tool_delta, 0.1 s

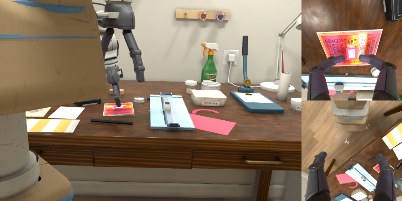R -72 121 639, 0 100 0, -72 0 70, 126, tips 0 -74 146, 0 74 147. L -107 320 994, 21 98 2, -11 0 99, 32, tips 0 25 130, 0 -24 131. Camera 336, 1 29 96, 100 -3 0

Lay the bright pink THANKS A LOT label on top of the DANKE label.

R500500500 L499496473500500500499t500500500i500500500
